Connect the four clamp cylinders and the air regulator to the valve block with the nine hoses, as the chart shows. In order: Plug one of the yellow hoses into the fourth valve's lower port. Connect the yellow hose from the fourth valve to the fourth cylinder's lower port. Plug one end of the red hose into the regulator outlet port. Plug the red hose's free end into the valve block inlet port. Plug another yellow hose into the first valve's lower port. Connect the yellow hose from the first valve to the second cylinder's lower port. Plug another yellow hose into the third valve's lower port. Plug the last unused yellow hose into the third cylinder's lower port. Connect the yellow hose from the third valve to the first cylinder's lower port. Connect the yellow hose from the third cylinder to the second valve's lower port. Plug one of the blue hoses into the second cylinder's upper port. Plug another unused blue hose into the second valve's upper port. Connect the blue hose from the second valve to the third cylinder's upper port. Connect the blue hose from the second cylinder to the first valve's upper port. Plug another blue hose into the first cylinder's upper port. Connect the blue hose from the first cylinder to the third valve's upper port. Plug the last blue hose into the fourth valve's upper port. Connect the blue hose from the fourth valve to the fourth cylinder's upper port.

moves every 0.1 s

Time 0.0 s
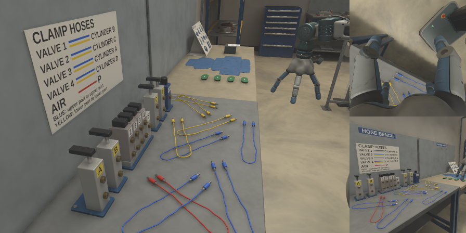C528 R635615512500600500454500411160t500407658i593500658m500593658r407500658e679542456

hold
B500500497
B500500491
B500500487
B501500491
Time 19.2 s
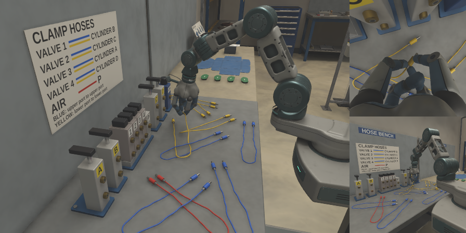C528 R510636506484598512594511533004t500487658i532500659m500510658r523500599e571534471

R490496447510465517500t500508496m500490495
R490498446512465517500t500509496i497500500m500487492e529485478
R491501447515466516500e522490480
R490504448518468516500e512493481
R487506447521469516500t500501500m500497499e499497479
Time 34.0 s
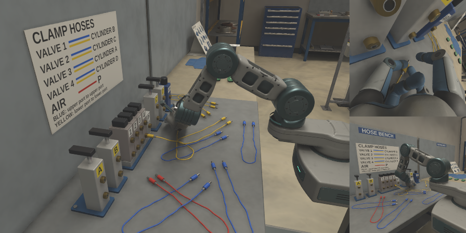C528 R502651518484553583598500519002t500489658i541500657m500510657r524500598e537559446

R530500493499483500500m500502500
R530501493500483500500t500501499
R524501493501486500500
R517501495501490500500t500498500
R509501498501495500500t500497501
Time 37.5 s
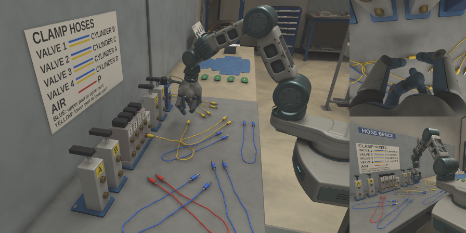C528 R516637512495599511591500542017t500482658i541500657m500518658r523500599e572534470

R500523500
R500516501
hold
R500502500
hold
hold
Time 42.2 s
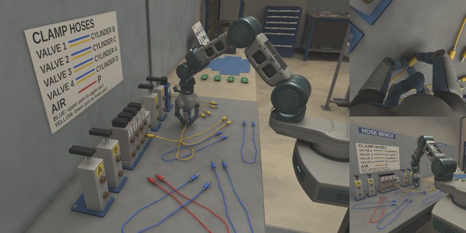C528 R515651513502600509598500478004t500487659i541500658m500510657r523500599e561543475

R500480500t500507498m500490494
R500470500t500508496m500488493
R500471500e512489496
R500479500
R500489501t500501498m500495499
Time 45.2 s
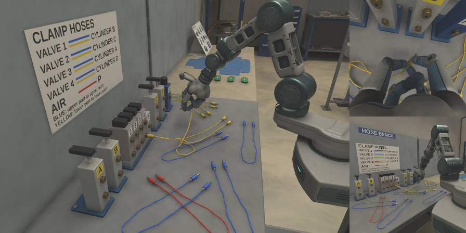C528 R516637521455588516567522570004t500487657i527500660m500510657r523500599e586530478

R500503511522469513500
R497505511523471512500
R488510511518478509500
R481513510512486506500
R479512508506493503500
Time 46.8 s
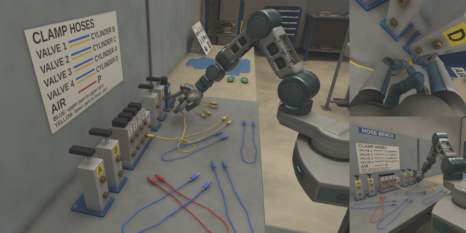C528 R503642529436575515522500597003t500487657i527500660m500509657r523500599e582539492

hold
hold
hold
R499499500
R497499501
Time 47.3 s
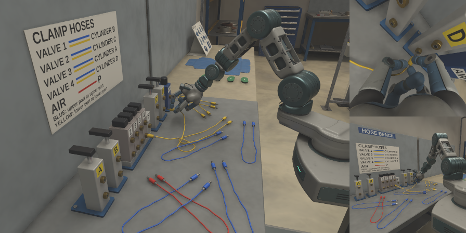C528 R503642529436576515522500598003t500487657i527500660m500509657r523500599e582539492

R497499501
R497499501
R497499501
R496500501
R497500501
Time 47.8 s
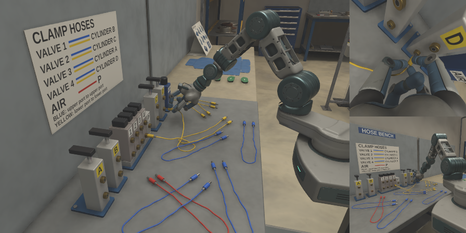C528 R501642530436576515522500598003t500487657i527500660m500509657r523500599e581539492

R497500500
R498500500
Rt500502500
Rt500503500i497500499
Rt500505499
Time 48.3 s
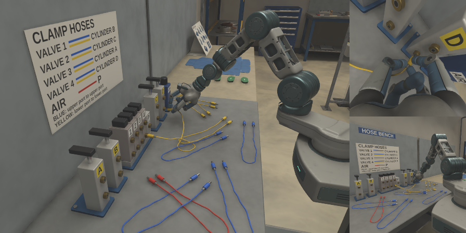C528 R501642530436576515522500598004t500486659i526500660m500509657r523500599e580540492

Rt500508498i496500500m500490495
Rt500510496m500489494
R498500501t500512495
R497500501t500513493m500488493
R496500501
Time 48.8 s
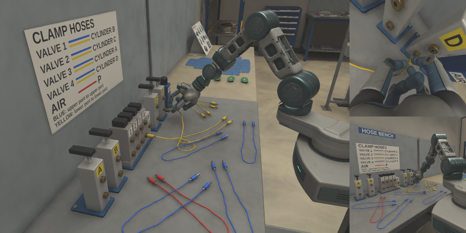C528 R500642530436576515522500598002t500488659i524500660m500510657r523500599e580540492

R495500501
R495501501t500500499
R495501501t500500498
Rt500501497
Rt500505495m500490494
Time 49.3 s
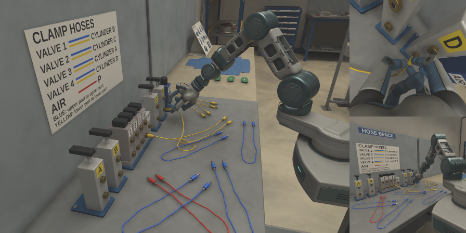C528 R499642531436576515522500598003t500485658i524500660m500507656r523500599e579540492

Rt500508495
Rt500511496m500491495
Rt500512498m500497498
Rt500509500m500495497
Rt500509500m500491495
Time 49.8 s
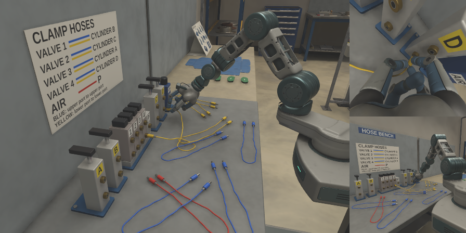C528 R499642530436576515522500597003t500488659i524500660m500511657r523500599e579540492

R498500500t500511498m500487493
Rt500513495m500486492
Rt500513491
hold
hold
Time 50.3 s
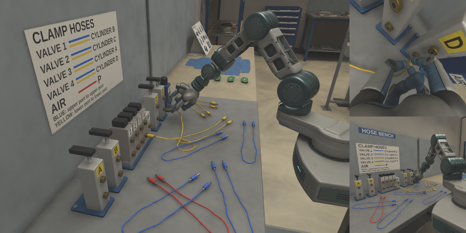C528 R499642530436576514522500598002t500490659i524500660m500511658r523500599e579540492

hold
hold
R496499501
R495499501t500501499m500493497
R493499502t500501498m500488494
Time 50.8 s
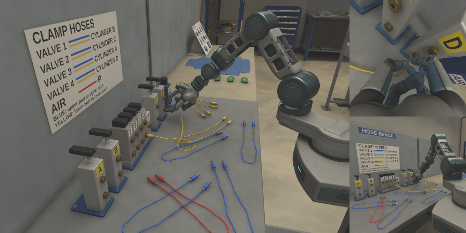C528 R499642530436576514522500597003t500488659i524500660m500511657r523500599e579540492

R492500502t500503496m500486492
R491500502t500506495m500486492
R491500502t500509495m500486492
R490500502t500513495m500486492
R489500503
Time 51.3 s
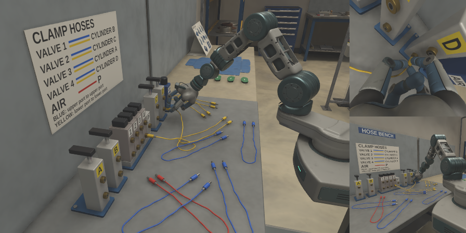C528 R498642531437576514522500597002t500488658i523500660m500509656r523500599e578541492

R489500503
R491500502
R491499502t500504499m500494497
Rt500506499m500490495
Rt500509497m500487493
Rt500511496m500486492
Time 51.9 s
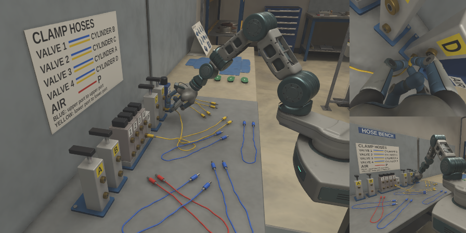C528 R497642531437576514522500598002t500488659i523500660m500510657r523500599e578541492

Rt500513494
R493499502501500501500t500514492
R496499501
R500499500
R502499500
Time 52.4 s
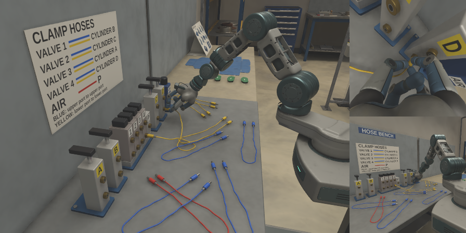C528 R497642531436576514522500598002t500489658i524500660m500511657r523500599e578541492

R503499499
R503500499t500502498m500491495
Rm500487493
Rt500504496m500486492
R503500500t500507495
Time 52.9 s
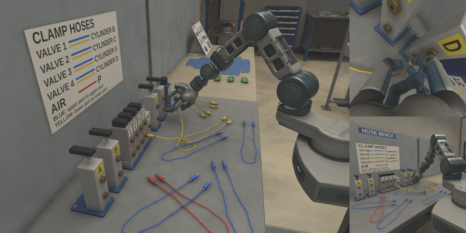C528 R498642530436575515522500598003t500487658i524500660m500510657r523500599e579541492

R502500500t500496497i501500500m500502499
Rt500491498i499500500m500506500
Rt500491499i499500500m500506500
Rt500493502i499500500m500507500
Rt500500503m500503501
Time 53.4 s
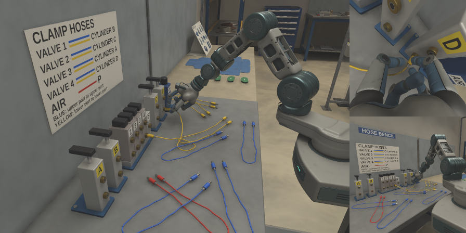C528 R498642531436576515522500598020t500477657i524500661m500517657r523500599e579540492

hold
Rt500503501
Rt500502500m500499500
hold
hold
R508489496
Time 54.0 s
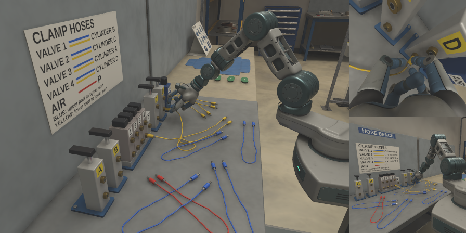C528 R499642530436576515522500598017t500481658i524500661m500517657r523500599e579540492

R514478490499501499500
R514473471497503496500e519477473
R507476451495505493500t500501500m500501500e514477460
R500482438494506492500e505480453
R494488433493507491500t500501499e498486453
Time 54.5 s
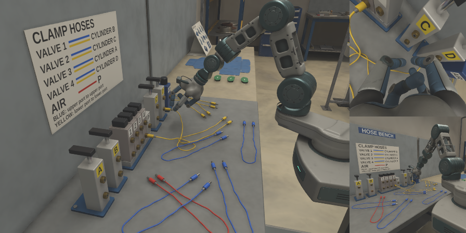C528 R503630509444582514529504595016t500482658i524500660m500517657r523500599e586530476

R491492433493509490500
R490494434493509489500
R490495433494509489500
R490496433494509490500
R490499432494509490500
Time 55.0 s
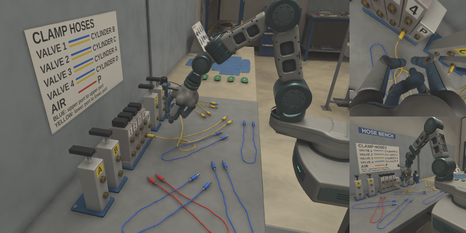C528 R499628475461592511546509589016t500482657i524500660m500518657r523500599e582527455

R490500433495509490500
R490502433496509490500
R490504433496509490500
R490505434496509490500
R490507435496510490500
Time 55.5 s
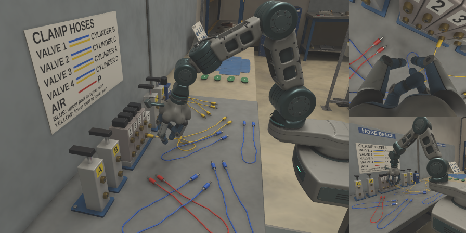C528 R494629440480598508561506579016t500482657i524500660m500518657r523500599e570529438

R491511436497510490500
R491515439497509491500
R493521453498506493500
R496525471499504496500
R498523487499502498500
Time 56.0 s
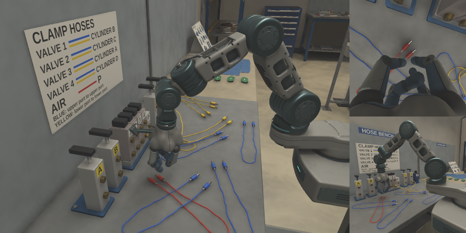C528 R491640416494600507571499570016t500482657i524500660m500518657r523500599e556536422

R499518496
R500510500
hold
hold
hold
hold
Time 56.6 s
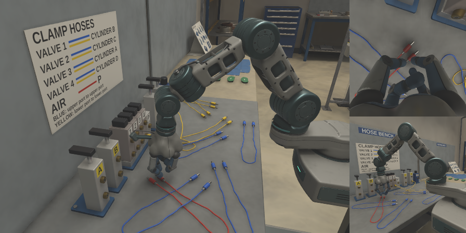C528 R491643415494600506571499570016t500482657i524500660m500518657r523500599e554538421

Ri506500499
hold
Ri506500499
Ri506500499
Ri506500499
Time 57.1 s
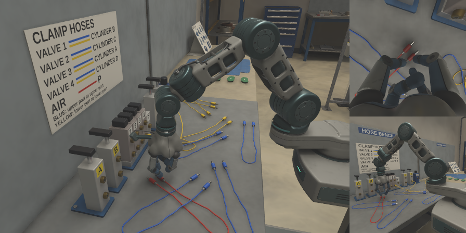C528 R491643415494600506571500570016t500482657i532500659m500518657r523500599e554538421

Ri506500498
Ri506500498
Ri507500499
Ri505500500
hold
hold
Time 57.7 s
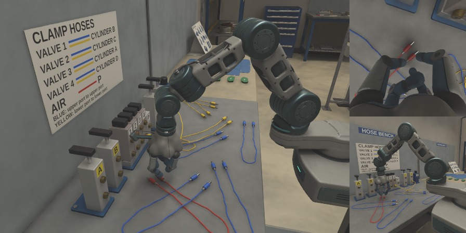C528 R491643415494600506571500570016t500482657i541500657m500518657r523500599e554538421

R499505501500501500500
R499511501500502500500
R499515500500502500500
R499516500
R500514500500501501500
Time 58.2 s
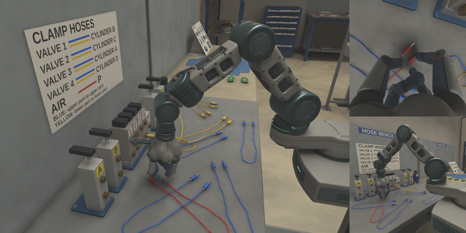C528 R491649415495600507573499569016t500482657i541500658m500518657r523500599e551540421

R500510500
R500505500
R500503500
hold
hold
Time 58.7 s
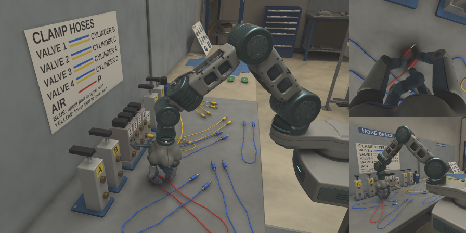C528 R490652415494600507573500568016t500482657i541500657m500518657r523500599e550541421

hold
Rt500506500m500494500
Ri499500500
Rm500494500
Rm500493499
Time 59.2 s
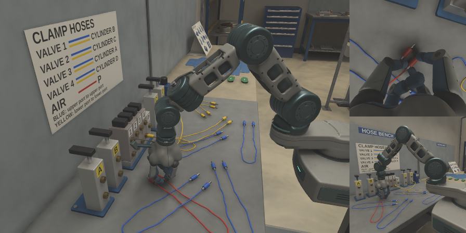C528 R490652415494600507573500568006t500488657i541500657m500513658r523500599e550541420

Rm500492498
Rt500502500m500491497
Rt500503500m500488495
Rt500505499m500488493
Rt500507497m500489494
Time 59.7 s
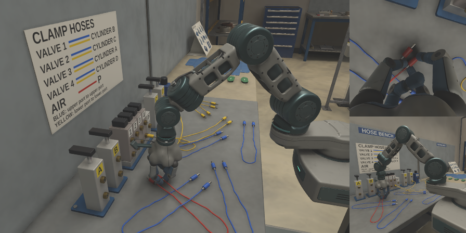C528 R490652415494600507573500568003t500486659i541500657m500509658r523500599e550541420

Rt500509495m500491495
hold
hold
hold
Rt500501499m500496497
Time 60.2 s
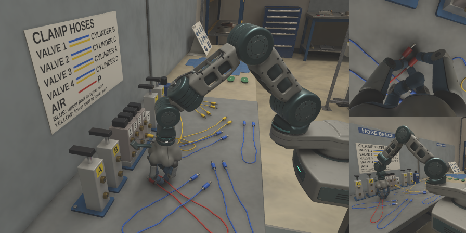C528 R490652415494600507573500568003t500488658i541500657m500510658r523500599e550541420

R500499500
R500496500t500502498m500495496
R500492500t500503498m500492495
R501480500t500505497m500490494e508493506
R500470500t500506498m500488494
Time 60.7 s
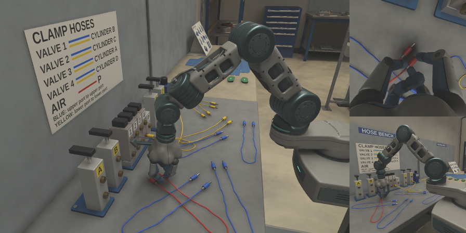C528 R491648415494600507573500568004t500487658i541500657m500510657r523500599e552540421

R500471501
R500479500
R500489500
R500496501
hold
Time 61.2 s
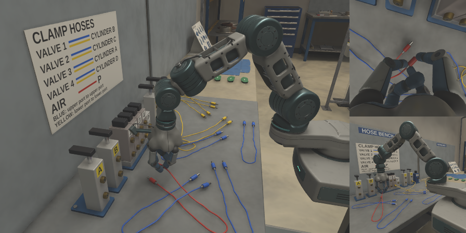C528 R491638415494600507573500568003t500487658i541500657m500509657r523500599e556536423

hold
hold
Rt500502499i494500500m500498499
Rt500504499i494500502m500497499
Rt500505498i494500502m500495498
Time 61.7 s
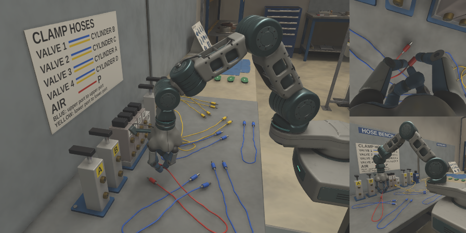C528 R491638415494600507573500568004t500487658i539500659m500510657r523500599e556537423

Rt500507496i494500501m500492496
Rt500507496i493500501m500489494
Rt500507495i491500500m500487493
Rt500507495i489500498m500486492
hold
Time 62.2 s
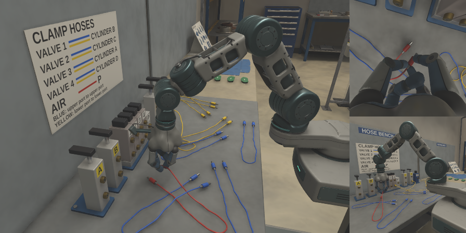C528 R491638415494600507573500568003t500488657i530500660m500510658r523500599e556537423

hold
hold
hold
hold
R501487502
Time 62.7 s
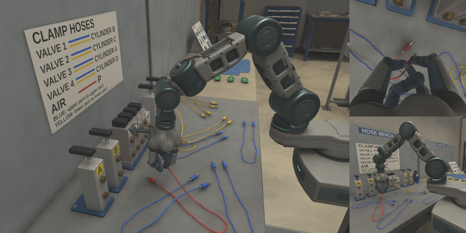C528 R491638415494600507573500568003t500488657i526500659m500510657r523500599e556537423

R502475508500499500500
R507472528500497503500
R512478548501494506500
R515485560502493508500
R516490562503493508500
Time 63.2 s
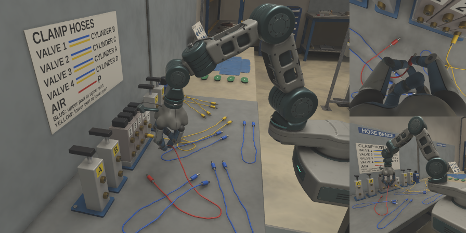C528 R495627433486599507568505573003t500488657i526500659m500510657r523500599e568529433

R516494562504493508500
R516495562504493508500
R516497563504493508500
R516498562504493508500
R516499562505493508500
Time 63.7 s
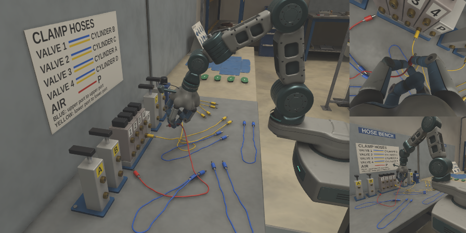C528 R502625466470595511557509582003t500488657i526500659m500510657r523500599e583525448

R517500562505493508500
R517502563505494508500
R516503563504494509500e517502534
R516505562505493509500
R517506563505493508500
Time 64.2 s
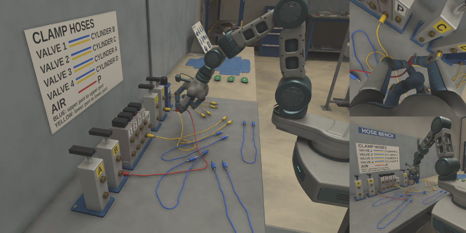C528 R511626499454588514544509589003t500488657i526500659m500510657r523500599e592526464

R516507562505494508500
R515508562506494508500
R515509563506494509500
R514509563506494509500
R512511563506495508500
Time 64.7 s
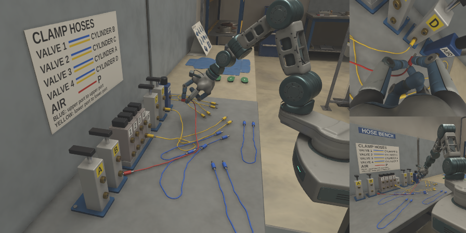C528 R518630532440578517533505594003t500488657i526500659m500510657r523500599e596530486

R508513560506495508500
R498514548505496506500
R489514534503497504500
R483512517
R485509507501500501500
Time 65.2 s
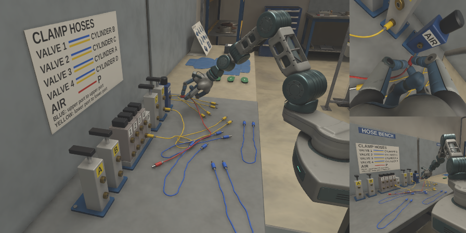C528 R516637554433572518527501596003t500488657i525500659m500510657r523500599e594541504

R490505501
hold
R499500499
hold
hold
hold
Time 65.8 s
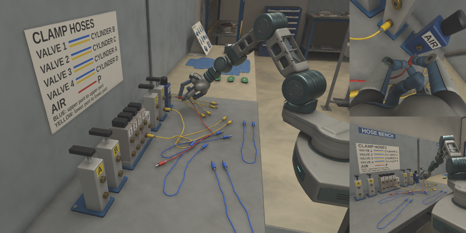C528 R514638555432571519527500596003t500488657i525500659m500510657r523500599e593543504

R495499501499500499500
R490499503499501498500
R490499503499501497500
R494499502
R497499501500500499500
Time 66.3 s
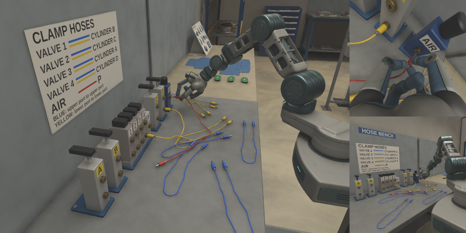C528 R510637556435574518528501596003t500488657i525500659m500510657r523500599e590544504

hold
hold
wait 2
R499500500
R498500501
R497500501
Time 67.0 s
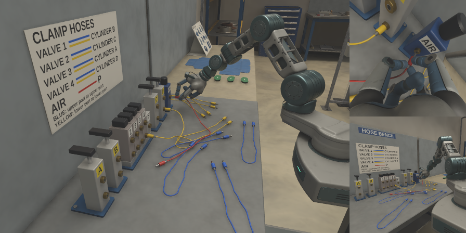C528 R510637556435574519528500596003t500488657i525500659m500510657r523500599e589544504

R497500501
R497500500
R497499501
R497499501
R498500501
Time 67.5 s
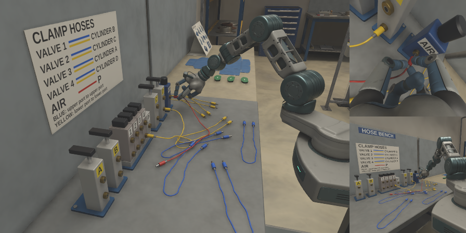C528 R508637556435574519528500596003t500488657i525500659m500510657r523500599e588545504

hold
hold
hold
R499500500
R497500500
R497500500
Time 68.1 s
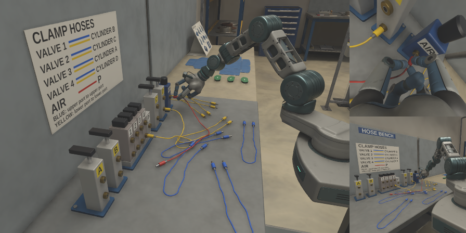C528 R507638556435574519528500596003t500488656i525500658m500510657r523500599e588545504

R496499501
R496499501
R495500501
Rt500501501m500498499
Rt500501502m500496498
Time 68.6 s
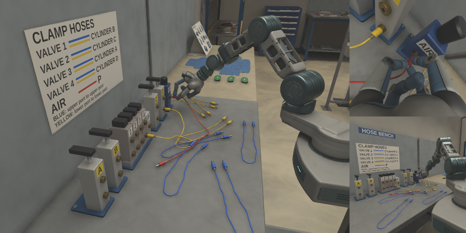C528 R506637557435574519528500596003t500487657i525500658m500510657r523500599e587546504

Rt500502503m500494497
Rt500504501i497500499m500491495
Rt500505499i496500499m500489494
Rt500509495m500488493
Rt500511492i497500499m500486492
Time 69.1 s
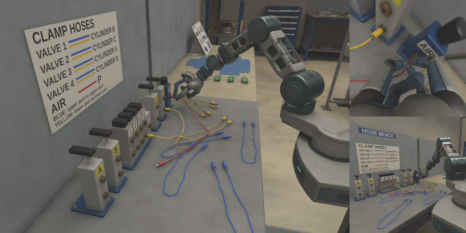C528 R506638557435574518528500596003t500488660i523500658m500510657r523500599e587546504

hold
Rt500512491
Rt500515490
R499500500t500517490
Rt500518491
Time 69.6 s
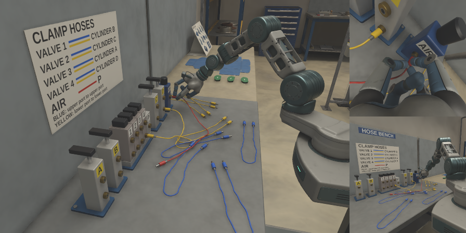C528 R506637557435574519528500596002t500489657i522500658m500510657r523500599e587546504

hold
hold
hold
R497499501
R495499501
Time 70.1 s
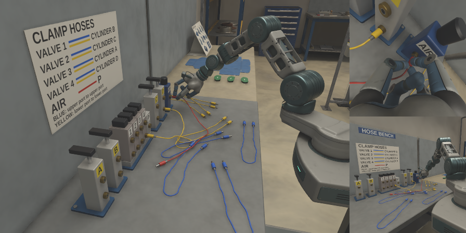C528 R506637557435574519528500596002t500491657i522500658m500512658r523500599e587546504

R494499501
R492499501
R491499502t500500501m500493496
R490499502m500487493
R490499503t500500501m500486493
